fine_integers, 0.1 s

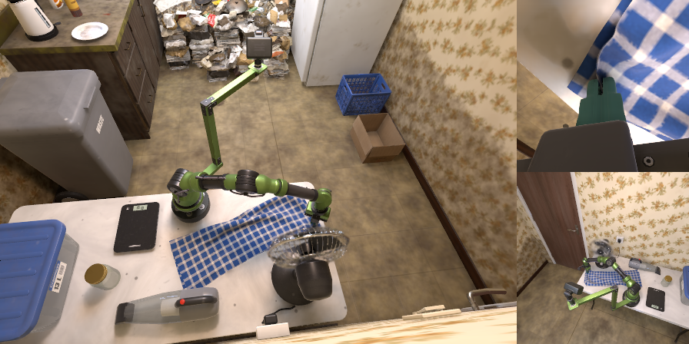R 486 290 762, 5 2 -100, -96 -29 -5, 3. Camera 534 -223 1819, -32 44 -84, 78 62 3
48613,28956,76181,-24874,18487,-483,273

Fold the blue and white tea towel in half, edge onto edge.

48585,28987,76244,-24884,18475,-493,1374
